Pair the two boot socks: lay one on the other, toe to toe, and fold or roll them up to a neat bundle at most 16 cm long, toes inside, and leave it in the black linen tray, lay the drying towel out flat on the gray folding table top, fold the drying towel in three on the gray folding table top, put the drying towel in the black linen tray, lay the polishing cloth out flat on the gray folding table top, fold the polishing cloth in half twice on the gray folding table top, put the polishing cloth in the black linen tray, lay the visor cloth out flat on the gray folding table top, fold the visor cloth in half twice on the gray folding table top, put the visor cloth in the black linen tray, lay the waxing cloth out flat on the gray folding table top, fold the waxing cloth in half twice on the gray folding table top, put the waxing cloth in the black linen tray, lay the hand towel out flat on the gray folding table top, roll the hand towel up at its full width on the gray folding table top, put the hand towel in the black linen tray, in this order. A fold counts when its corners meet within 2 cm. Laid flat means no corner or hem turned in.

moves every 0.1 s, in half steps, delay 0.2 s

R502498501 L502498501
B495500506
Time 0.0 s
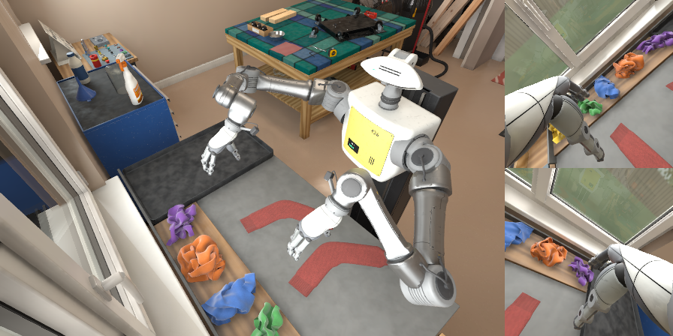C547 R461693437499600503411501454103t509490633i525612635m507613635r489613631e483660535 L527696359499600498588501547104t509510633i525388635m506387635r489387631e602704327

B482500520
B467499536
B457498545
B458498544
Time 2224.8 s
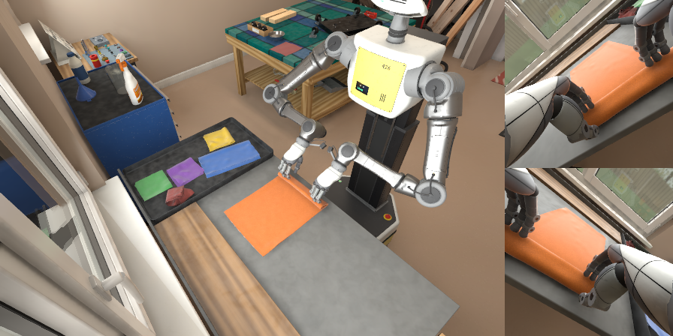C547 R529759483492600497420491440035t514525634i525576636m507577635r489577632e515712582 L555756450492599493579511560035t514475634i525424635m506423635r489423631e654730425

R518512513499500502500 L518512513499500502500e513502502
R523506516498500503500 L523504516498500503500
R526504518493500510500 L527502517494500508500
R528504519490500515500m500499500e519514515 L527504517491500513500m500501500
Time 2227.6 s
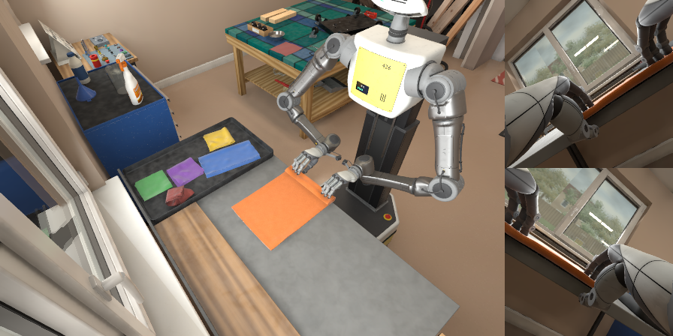C547 R540768492438565456448424462034t514525634i525576636m507576635r489577631e534727591 L567765458438563453550578538035t514475634i525424635m507424636r489423631e675734435

Li499500500
hold
Ri499500500
R500498500499500502500 L500498500499500502500m499501500
R497498498497500505500 L498498499497500505500i500500499
R497498498495500507500 L498496499497500505500
R498498499i501500500 Lm500501500
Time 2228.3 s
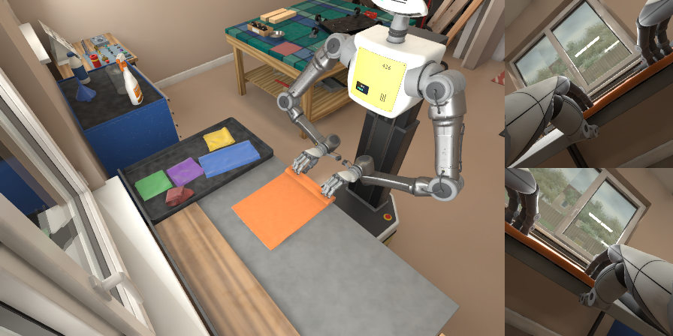C547 R540768491438565456448424462035t514525634i524577635m506576635r489577631e534727591 L567765458438563453550578538035t514475634i524424636m507424635r489423631e674734435

hold
Lm500500501
Li500500501
R500498500t500503500i500498500m501498500r500496500 L500500500t501496500i500501501m500503500r500503500
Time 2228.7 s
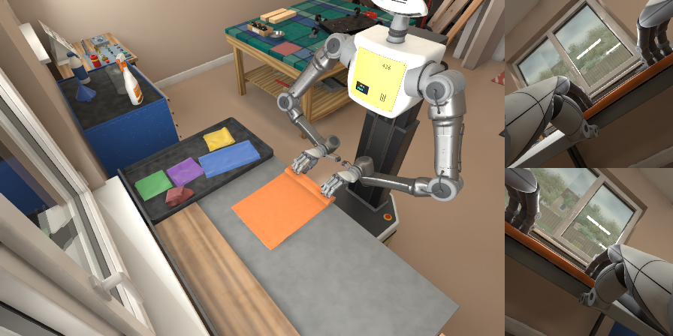C547 R539767491436562455450422463034t514525634i525576635m506576635r489577631e534727590 L567765458437561452548580537035t514475634i524424635m506424636r489423631e674734435

R498498499t501505500i500496500m501496500r500495500 L498498499t501495500i500504501m500506500r500505500
R497496498m500496500r500495500 L497496498t501495500i500506500r500505500
R497494498t501504500i500496500m500496500r500494500 L497496498t501495500i500506500m500506500r500505500
R498494499t501504500i500496500m500496500r500494500 L498494499t501496500i500507499m500506499r500505500
R500494500501500498500i500496500m500496500r500494500 L500492500501500498500t501496500i500506499m500506499r500505500
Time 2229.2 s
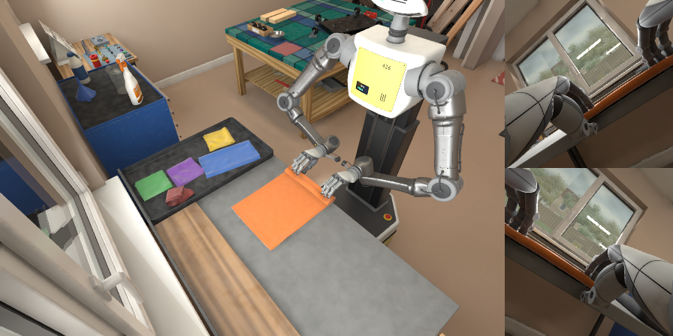C547 R538767490436562455450422463026t515530634i525573635m507572635r489572632e534727590 L566764458437561452548580537025t515470634i524428636m506429636r489428631e674734435

R500492500502500497500t501503500i500496500m500496500r500494500 L502492501502500497500t501496500i500506500m500506500r500505500
R502490501503500495500t501504500i500496500m500496500r500494500 L502490501502500497500t501496500i500505500m500505500r500505500
R503488502503500495500i500496500m500496500r500494500 L503490502502500497500t501496500i500505500m500506500r500505500
R505490503503500495500t501504500i500496500m500496500r500494499 L503490502505500493500t501495500i500507499m500507499r500505500
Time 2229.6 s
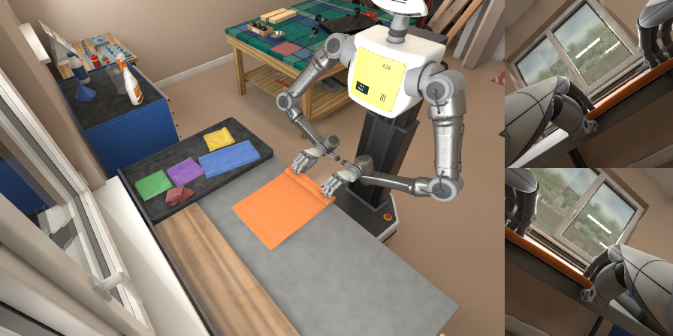C547 R538766490437564456449423462018t516534634i525568635m507567635r489565632e533727590 L566763457438562452550578538015t516466634i525434636m506435636r489434631e674734434

R503492502505500493500t501504500i500495500m500495500r500494499e491494499 L503490502506500492500t501495500m500507499r500505500
R502492501506500492500i500495500m500495500r500494500 L502492501505500493500t501494500i500506500m500507499r500505500
R500492500505500493500t501504500i500495500m500495500r500495500 L500494500505500493500t501492499i500506500m500507499r500506500
R500494500505500496500t501505500i499495500m500495500r500495500 L500494500503500495500t501496499i500507500m500507499r500506500
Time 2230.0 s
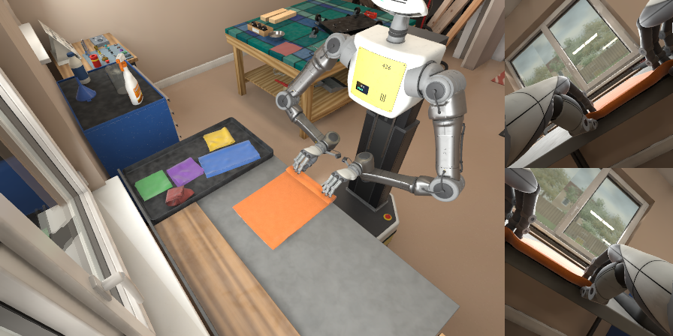C547 R539764491440568458445427460008t516538634i525563635m507562635r489558631e532726591 L566761458441567455553575540008t516464635i525439636m506440636r489440632e675734434

R500496500t501506500i499494500m500495500r500496499 L502496501502500497500i500508498m500502498r500506500
R500498500501500498500t501507500i499493500m500494500 L502498501t502489497i499505498m500503498
Rt501504499i500493499m500493499 Lt502483496i498506498m500504498
Rt501507498m500497498 Lt503479494i498506497m500505498
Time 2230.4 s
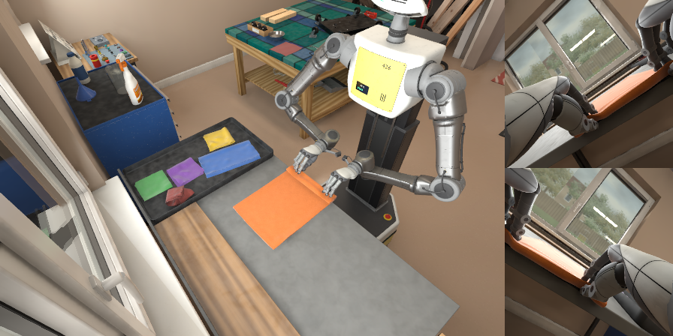C547 R539763491442571460443429458004t516538636i525559636m507559636r489553632e531725591 L566761458443570456556572542006t516466636i526446636m506443636r489447632e675733434

Rt502513497i499493498m499495498r500499500 Lt503480494
Rt502518495i498492497m499494497 Lt502480494
Rt503520494i497491497 Lt503480494m499505498
Rt503520494 Lt503480494
R498496499503500495500t502519494 L498496499503500495500t503480494
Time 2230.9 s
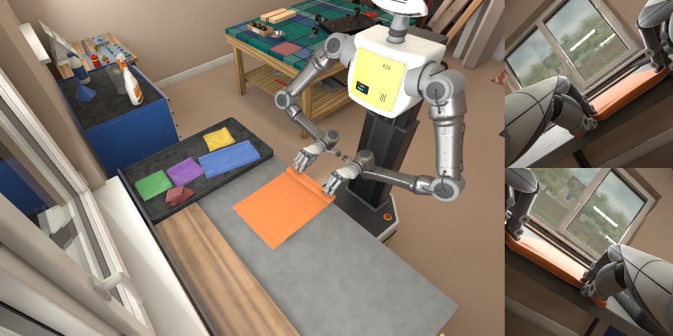C547 R539763491442571460443430457002t516538636i526556636m507557637r489552631e531725591 L566760458443570456555572542003t516464636i525446636m507444635r489448632e675733434

R496490499508500489500t502519494 L498490496508500489500t503480494
R492484497513500482500t502519494 L496486495513500482500t503480494e494496491
R491480496516500477500t502519494 L495482494516500477500t503480494
R489480495518500474500t502519494 L494480491518500474500t503480494
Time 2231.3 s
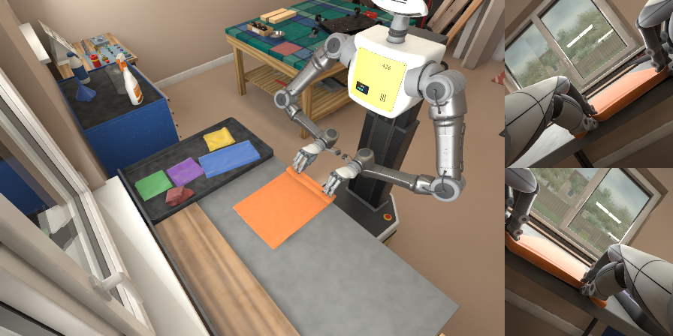C547 R538762490446576463439435455001t516538636i525556636m507557637r489551631e530724592 L565760457447574459559567545003t516465636i525446635m506444635r489448632e675733434

R489482495520500475500t502519494e477484491 L493482493518500474500t503480494
R490482493520500475500t502519494 L493484493518500474500t503480494
R489484495518502474500t502519494 L491486491520498472500t503479494e465498490
R489486495518502474500t502519494 L490486490520498472500t503479494
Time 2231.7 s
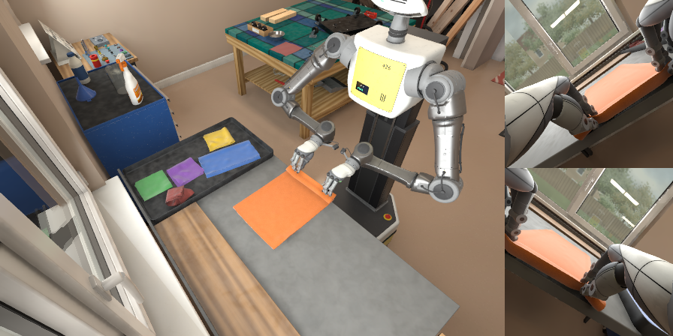C547 R537760490460587473430451448001t516538636i525555636m507557636r489551631e526721591 L564757456460586469569551552003t516465636i525447635m506445635r489448632e673733432

R487488494520500475500t502520494 L490488490517500473500t503479494
R486490492521500473500t502520494e472478478 L490490490517500473500t503479494i498506498m500505498
R487490491520500475500t503520494 L488490489518500474500t503479494
R487492491520500475500t503520494 L488492489520500472500t503479494
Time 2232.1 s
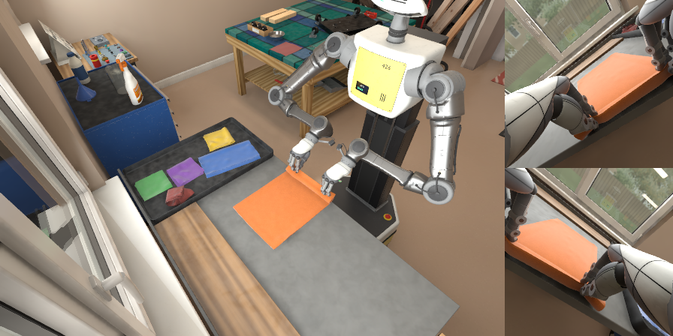C547 R535757488480597488422477442001t516538636i525555636m507556636r489551631e522718588 L562755454480597484577526558003t516465636i525447635m506445635r489448632e665733430

R487494491518500474500t503520494 L488492489518500474500t503479494
R486496492520500472500t503520494e471474475 L487494491518500474500t503479494
R486496492521500473500t503520494i499492497m500494498 L487494491518500474500t503479494
R484496491520502475500t503520494 L488496489518500471500t503479494e448488488
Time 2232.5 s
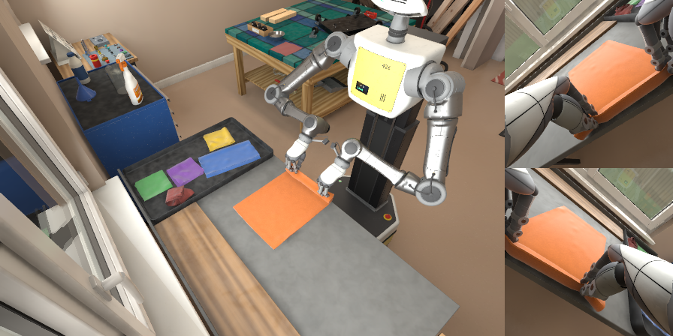C547 R534756487499600502420500440001t516538636i525555636m506556636r489551631e518714584 L559754452499600498580502560002t516465636i525446636m506445635r489448632e656732428

R482496490520502475500t503521494 L489498488518498471500t503479494
R484498489518500474500t503521494 L486498488518500474500t503479494
R484500489518500474500t503521494m499494497 L486498488518500474500t503479493
R482500490518500474500t503521494 L485500487518500474500t503479493
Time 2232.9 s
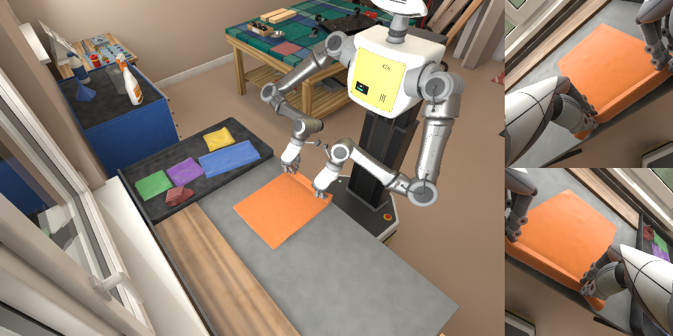C547 R531756485518597517422525442001t516538636i526554636m507556636r489551631e513709578 L557754451519597513578477559002t516465636i525446636m506446635r489448632e646730426

R481502489520500475500t503521494 L484504489518500474500t503479493e451476483
R480506486520500475500t503521493 L482508487518500474500t503479494e452464467
R480508486520500475500t503521494i497491497 L481508485517500475500t503479494e455458463
R484510489515500479500t503521494 L486508485514498480500t503479494e462464471
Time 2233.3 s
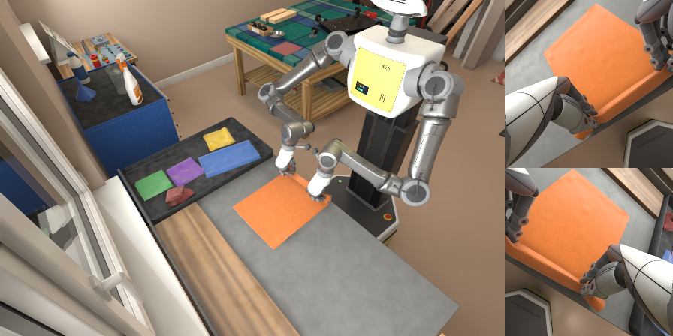C547 R529756484536588530429547447001t516538637i526554636m506555636r489551631e510705572 L554754449537589526571454553002t516464636i525446636m506446635r489448632e637727425

R487508491510502485500t503521494 L488508489510498485500t503479494
R492504497505502493500t503522493m500494498 L493506495506500492500t503479494e482484490
R497500500501500498500t503522493 Lt503479494
R500500503t503522493 Lt503479493
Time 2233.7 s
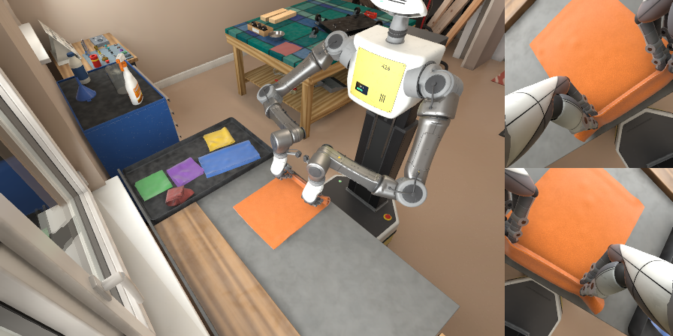C547 R526758481548579539437562453001t516537637i525553635m506555636r489551631e508703565 L551756446549580535564440548002t516464636i525446636m506446635r489448632e629720419

Rt503522493 Lt503479493
Rt503522493 L501500498t503479493
R495500497t503522493 L496500495t503479494e496492492
R489502495t503522493 L491500491t503479494
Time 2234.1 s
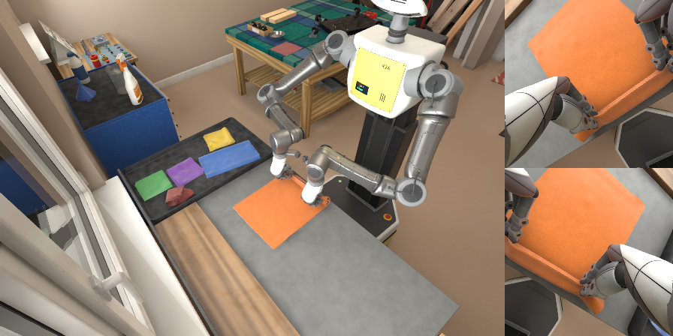C547 R526758481548578539437562453000t516537637i525553635m507554636r489551631e508703564 L550756446549580535564440548002t516464636i525446636m506445635r489448632e628719418

Rt503522493 Lt503479494e494488488
R497500500t503522493 L500500497t503479494
Rt503522493 Lt503479494
Rt503522493 Lt503479494
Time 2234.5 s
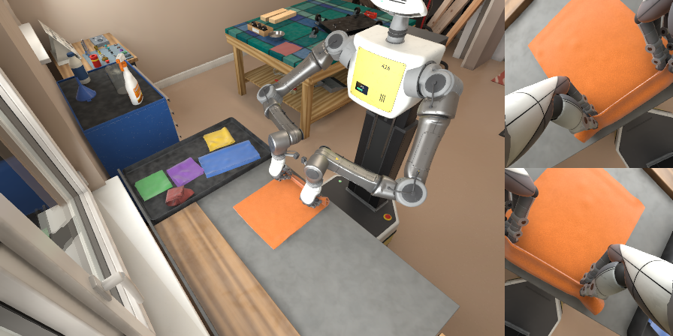C547 R524758480548578539437562453001t516537637i525553635m507554636r489551631e508703563 L549757445549580535564440548002t516464636i525446636m506445635r489448632e627717417

Rt503522493 L501498498t503480494
R496498499498500503500t502516495i499498499m500500498r500505501 L498498496498500503500t502486495i499502499m500499499r500495500e500492493
R492496497495500507500t500501498i500511501m500512500r500512501 L496496495495500507500t500499497i500489500m500488500r500489500e501486484
R492494494491500513500t498490498i500521501m500518500r500525502 L493494493491500513500t499509498i500481501m500485500r500478500e504482476
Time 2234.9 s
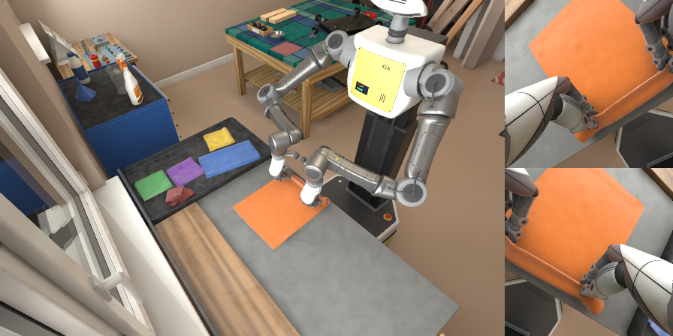C547 R524758480548579539437562453001t516537637i525553635m507554636r489551631e508703563 L549757445549580535564440548002t516464636i525446636m506445635r489448632e627717416

R490494493486500520500t498487498i500521499m499515499r500518500 L491494491486500520500t498513499i500480499m500482500r500483500
R491494491482500526500t498487498i500516498m499512499r500509499 L489494492482498526500t498512500i500485498r500491499
R492494494479500529500t499494499i500506499m500506500r500504498 L492494494479498529500t499505500i500494499r500494500
R495496497478500531500t500498500e504508525 L495496494478500531500i500499500r500496500
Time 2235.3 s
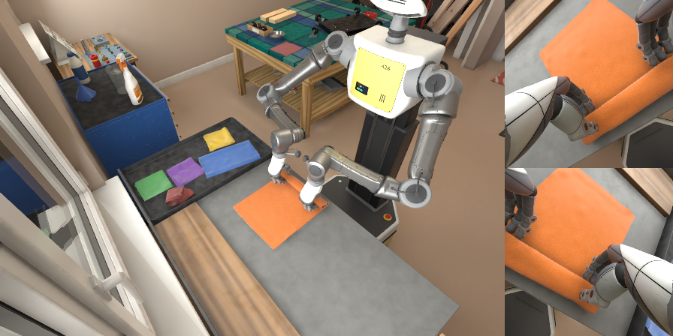C547 R521758478539586532431551449028t515528634i525573636m507571635r489573633e508703565 L547756443540587528570451552029t515472634i525427636m507427635r489428632e628714413

R497500498478500531500 L497500498478500531500
R500502497478500528500i500499500 L500502500478500531500e532510500
R502502501479500527500t500501500 L502500501480500528500
R503500502487500518500 L502500501487500518500
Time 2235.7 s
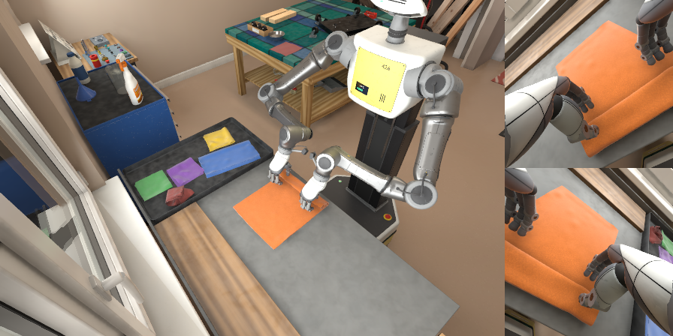C547 R519758476519597517422525442035t514525634i525577635m507576635r489576631e509705570 L545756441519597513578477559035t514475634i525424636m507423635r489424632e635717413

hold
hold
L502500501
hold
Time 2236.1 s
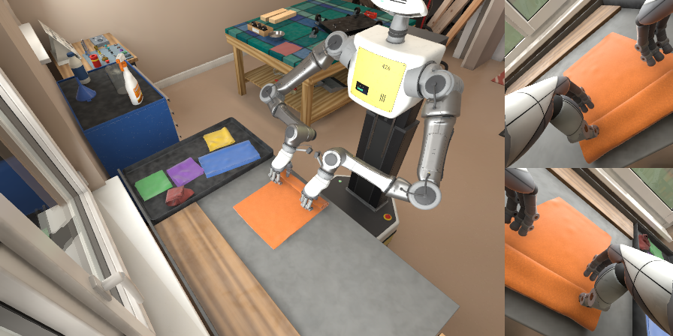C547 R519759476509599510420513441034t514525634i525576635m507576635r489576631e511708574 L544756441509599505579490560035t514475634i525424636m507423635r489424632e639718413

R503496502499500502500 L505496503499500502500
R507490505497500505500 L507490507498500503500
R511486508494500508500 L510488510495500507500
R518486513493500510500 L517486514493500510500
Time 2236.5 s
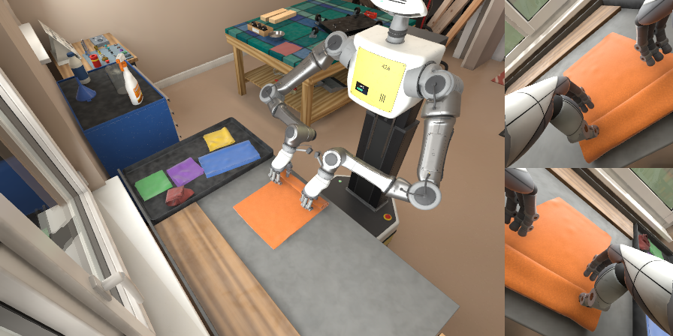C547 R519758476508599509420512441034t514525634i525576635m507576635r489576631e511708574 L545756442508600505579490560035t514475634i525424636m507423635r489424632e639718413

R524488514492500511500 L523490516491500513500
R526494516492500511500 L525496517492500511500
R527500517493500510500 L526502518493500510500
R528504520494500508500e512510518 L525502520494500508500
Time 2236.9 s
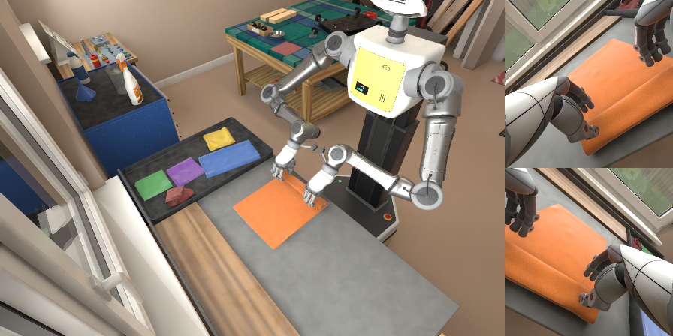C547 R522756478501600503420503440034t514525634i525576635m507576635r489576631e513710577 L548753444501600499580500560035t514475634i525424636m507423635r489424632e643720414

R527506521494500508500 L525506520493500507500
R525508520494500508500 L526506518493500507500
R523510519495500507500 L525510517495500507500e521508505
R521514515497500505500 L521516515497500505500
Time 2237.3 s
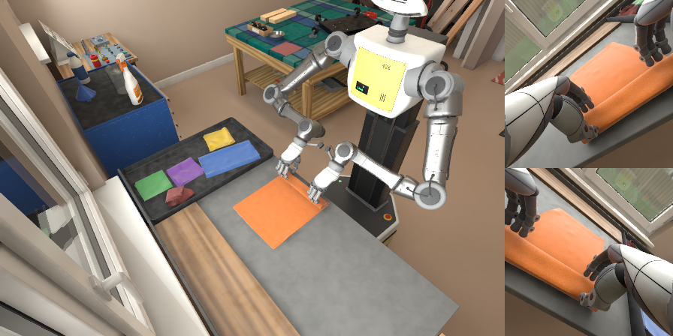C547 R527757482494600499420494440034t514525634i525576635m507576635r489576631e516712581 L553754448495600494580508560035t514475634i525424636m507423635r489424632e648723416

R518518513498500503500 L517520514497500505500
R516518511498500503500 L515516513
R518512513498500503500 L518510513498500503500
R525508517497500505500 L525506517497500505500
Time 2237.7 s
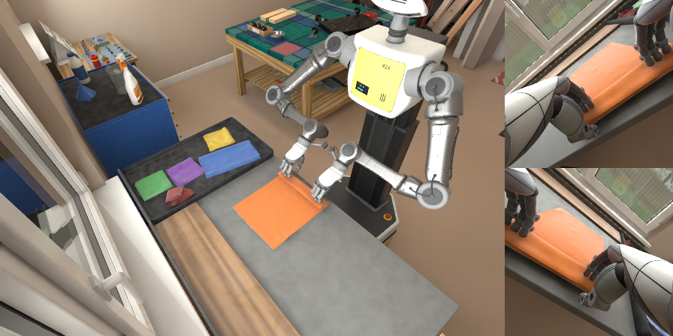C547 R531760485491599496420490441034t514525634i525576635m507576635r489576631e519716584 L557758451491599492579512560035t514475634i525424636m507423635r489424632e653725418

R528506520494500508500e514512515 L529504521494500508500m500501500
R529506521490500515500 L529504521490500515500
R525508517486500520500 L525508517486500520500
R521508512484500523500 L520508514484500523500e530506509
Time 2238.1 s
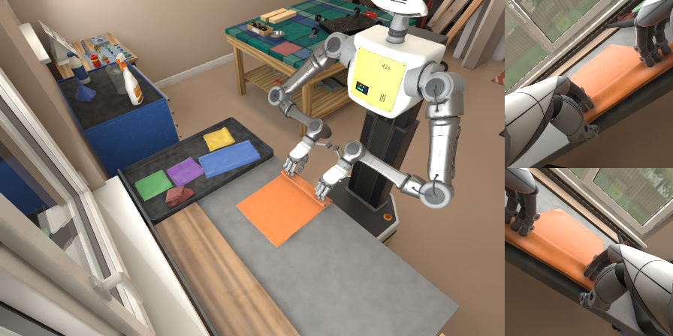C547 R535762488485599492421484441035t514525634i525576635m507576635r489576631e522719587 L562759455486598488578519559035t514475634i525423636m507423635r489423632e657727421

R516508511483500525500 L515508510483500525500i500501500
R513510509482500526500e520512517 L513510509483500525500m500501500
R511512508480500525500m499500499 L511510508482500526500
R511510508480500525500i499499500 L510510507482500526500
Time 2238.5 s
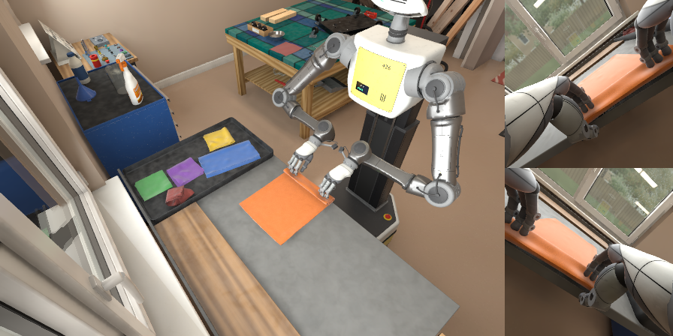C547 R538763490469593481425464445035t514525634i525577635m507576636r489576631e528722591 L565760457470592476574538556035t514475634i525424636m507423635r489423632e664729423

R509510509482500526500i499499501 L510512507480500525500
R507510507483500525500m500499500e512508501 L507510505480500525500e505504506
R507510505482500526500 L507510505482500526500
R505510503482498526500i500499500 L506510502482500526500
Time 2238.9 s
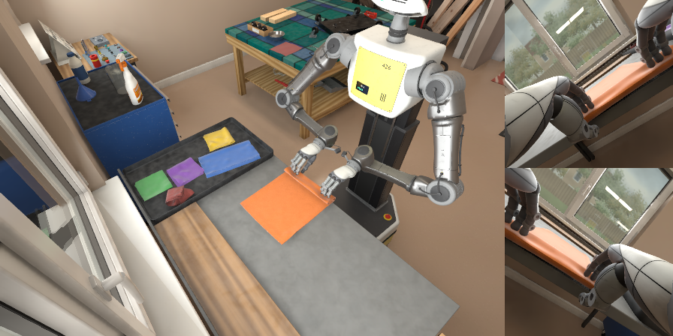C547 R539765491453582468434443451035t514525634i524577636m506577635r489576631e532725594 L567762458454581464565559549035t514475634i525424636m507424635r489423632e668730427

R505508503484498523500 L506510502484502523500
R505506503487500518500i501499499 L503506502487502518500
R503504502490500510500 L503504502492500511500
R502502501495500504500
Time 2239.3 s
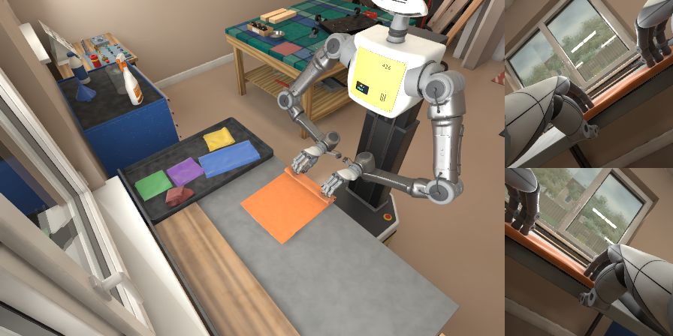C547 R540766491440568458446427459035t514525634i524576636m506576635r489576631e535727593 L567764459441566454553575540035t514475634i525424636m507424636r489423632e669731428

hold
hold
R498500499498500503500 L498500499498500503500
R497500498495500507500 L496500499495500507500
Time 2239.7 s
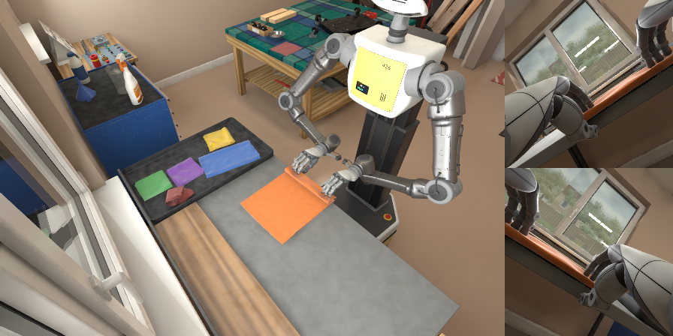C547 R540767491438565456448424462034t514525634i525576635m506576635r489576631e536728593 L567764459439563453550578538035t514475634i525424636m507424636r489423632e669732429

R497500498 L496500499m500501499
hold
hold
Li500499500
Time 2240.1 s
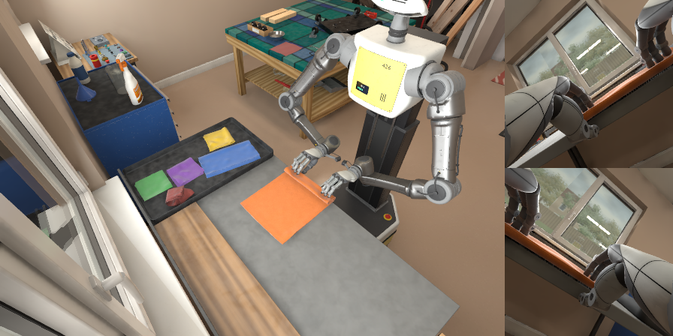C547 R539767491436562455450422463034t514525634i525576635m506576635r489576631e536728592 L566764458437560451548580536034t514475634i525424636m507424635r489423631e668732430

Rt500501500i500499500m500499500r500499500 Lt500498500i500502500m500501501r500502500
R498498499t501504500i500495500m500496500r500496500 L498498499t501495500i500505500m500504501r500505500
R497496498 L498498496t501495500r500505500
R497496498t501504500i500495500m500496500r500496500 L498496496t501495500i500506500m500505500r500506500
R500496497t500503500i500495500m500496500r500496500 L498494496t501496500i500506500m500506500r500506500
R500494497501500498500t500503500i500495500m500496500r500496500 L498494499501500498500t501496500i500506500r500506500
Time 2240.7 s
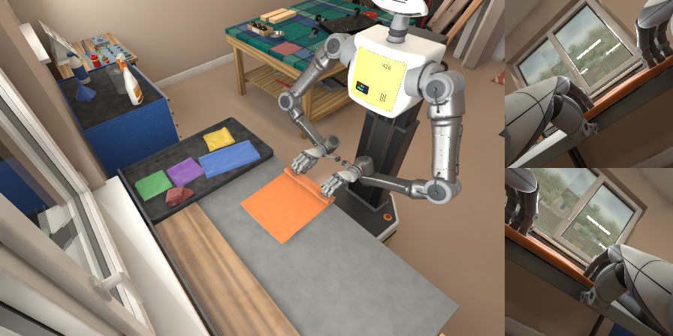C547 R538766490436562455450422463027t515529634i525572635m506572635r489573631e536728592 L566764458437560451548580536026t515471634i525428636m507428636r489428632e668732429

R500492500502500497500t500503500i500495500m500496500r500496500e491496496 L500492500502500497500t501496500i500507500m500506500r500506500
R502490501502500497500t500503500i500494500m500496500r500496500 L503490500502500497500t501496500i500507499m500506499r500506500
R503488502502500497500t501503501i500494500m500496501r500496500 L503490500502500497500t501496500i500508499m500506499r500506499
R503488502505500496500t501503500i499494499m500496500r500496500 L502490501503500495500t501495500i500508499m500506499r500507499e499494492
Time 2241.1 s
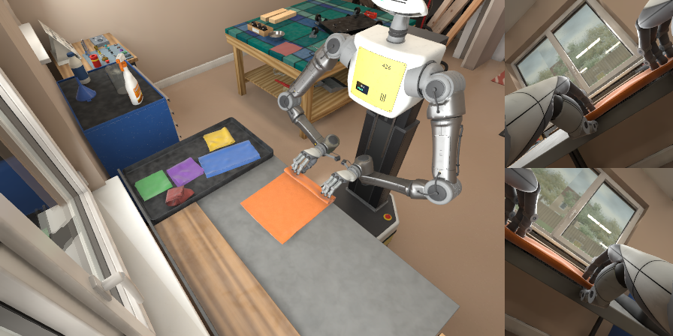C547 R538765490437563456449423462019t516532634i525567636m506568635r489568631e535728592 L566763457438562452549579537016t516466634i525434636m507434636r489435632e668732429

R503490502505500493500t501504500i499493499m500495500r500496500 L503490502505500493500t501495500m500505500r500506500
R502490501506500492500t501505500i500494500m500494500r500495500 L503490502506500492500t501494500i499507500m500505500r500505500
R502492501506500492500r500495500 L502492501506500492500t501493499i499507499m500506499r500505500
R500492500503500495500t501505500i500494500m500495500r500495500 L502492501t501492499i499509498m500507499r500506499
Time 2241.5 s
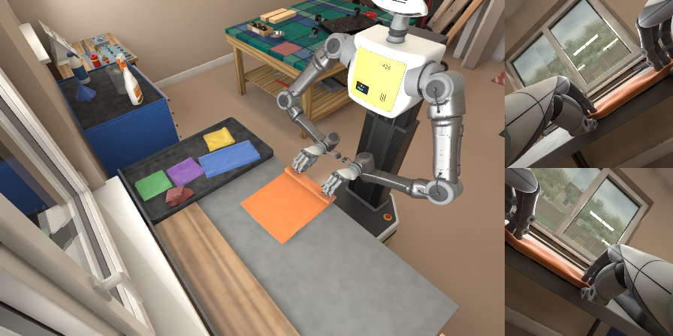C547 R539764490439567458446426460009t516536634i525559635m506563635r489563631e534727593 L566761457440566454553575539008t516464635i526440636m507439636r489442632e668731427

R500494500502500497500t501506500i500493499m500494500r500495500 L502494501502500497500t501495499i499506498m500507499
Rt501506499m500494499r500495500 Lm499507499
Rt501508499m500494499r500495500 Lt502490497i499505498m499503498r500502500
Ri498496499m500497499r500495500 Lt502485496i499507498m499504498
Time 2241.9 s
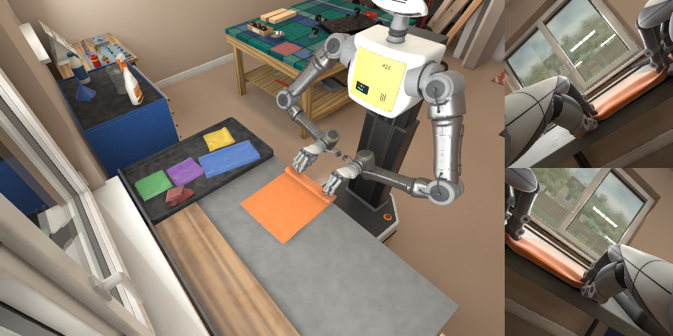C547 R539763490442571460443430458002t516538635i526556636m506557636r489557631e534726593 L566760457443569456555572542005t516465636i525445636m507443637r489447631e669730427

Rt502512497i498493498m500497498 Lt503480495i498508497m500505497
Rt502517494i497490496m500495497 Lt503480494i497508497
Rt502517494m500494497 Lt502481495
Rt502517494 Lt502482494
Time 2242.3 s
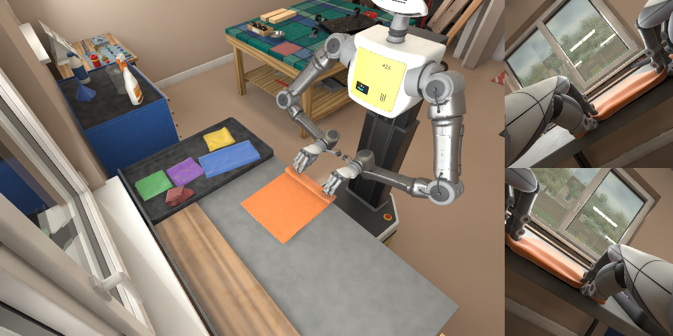C547 R539762490442571460443430458000t516539636i526555636m506556636r489552631e533726593 L566760457443569456555572542004t516464636i526444636m507443637r489448632e669730427

Rt502518495 Lt502482495i498511496
Rt502518495 Lt502482495
Rt502518495 L500500500501500498500t502482495
R497496500503500495500t502518495 L498496499503500495500t502482494
R494490498508500489500t502518495 L498490499507500490500t502482494
R491484496511500484500t502518495 L495486497513500485500t502482494
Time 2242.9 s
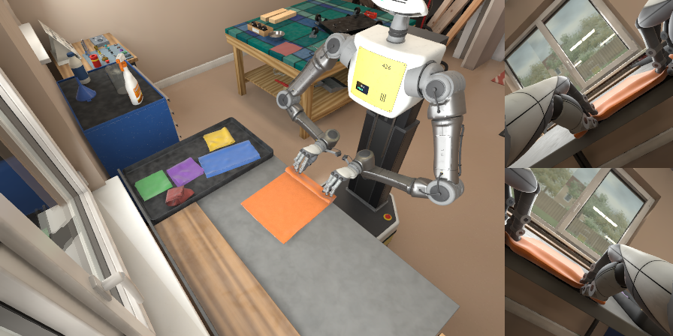C547 R539763490442571460443430458000t516539636i526553635m507555636r489551631e533726593 L566760457444570456556571542003t516463636i526444636m507443637r489448632e669730427

R490480493517500480500t502518494 L493484493516500477500t502482494e489494488
R490480493519500477500t502518494e476486493 L491482491517500475500t502482494
R487482494518500474500t502518494 L491480491518500474500t502482494
R486484492517500475500t502518494 L489482492518500474500t502482494
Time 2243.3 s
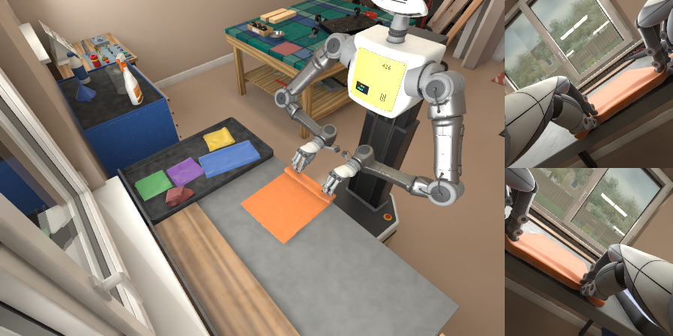C547 R537760489453582468434443451000t516539636i526553635m507555636r489551631e531724594 L565757456453581464565559548003t516463636i526445636m507443637r489449631e668730425

R489484492517500475500t502519494 L490486493517500475500t502482494
R489486492519500477500t502519494 L489486492517498475500t502481494e469492488
R487488491519500477500t502519494 L488486489517500475500t502481494
R487490491518500474500t502519494e471480475 L488488489518500474500t502481495
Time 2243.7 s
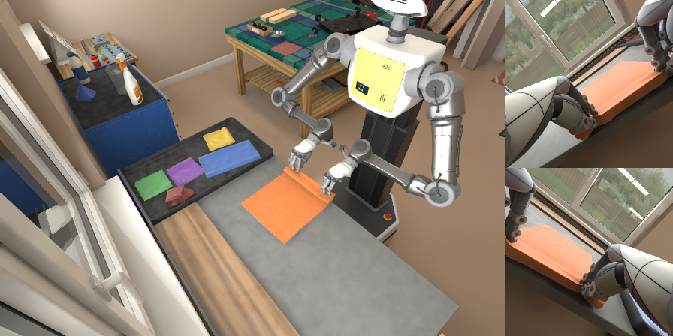C547 R535757488469593479425463445000t516538636i526553635m507555636r489551631e527722591 L562755455469592476574539555002t516463636i526446636m507444636r489449631e664729423

R487490491518500474500t502519494 L487490491518500474500t502481495
R486492492519500477500t502519494 L487492491517500475500t502481495
R484494491519500477500t502519494 L487494491517500475500t502481494
R485494490517500475500t502519494 L488494489517500475500t502481494m499506497e459484486
